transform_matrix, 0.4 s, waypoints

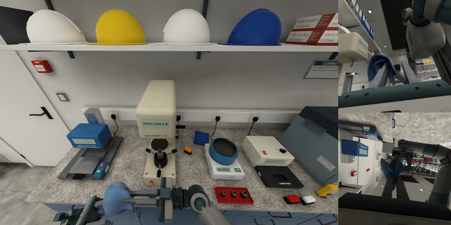R 310 160 1148, 0 100 -4, -100 0 1, 12. L 273 226 1123, 0 -82 58, -100 0 0, 50. Camera 140 4 1658, 83 2 -56, 3 -100 0
right matrix: -0.006 -1.000 -0.004 0.310 -0.040 -0.003 0.999 0.160 -0.999 0.006 -0.040 1.148; gripper: 0.012
left matrix: -0.001 -1.000 -0.001 0.273 0.578 0.000 -0.816 0.226 0.816 -0.001 0.578 1.123; gripper: 0.050

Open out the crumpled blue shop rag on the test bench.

right matrix: -0.006 -1.000 -0.004 0.310 -0.040 -0.004 0.999 0.160 -0.999 0.007 -0.040 1.148; gripper: 0.009
left matrix: -0.001 -1.000 -0.001 0.274 0.570 0.000 -0.821 0.222 0.821 -0.001 0.570 1.127
